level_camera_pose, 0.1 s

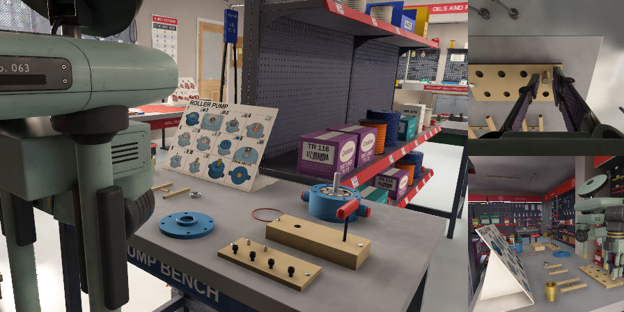R -475 351 1089, 0 100 0, -79 0 61, 24. Base. Camera 399, 1 24 97, 100 -3 0
R381588522500600500421500561024 B500500500

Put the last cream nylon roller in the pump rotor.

R381588522500600500421500561000
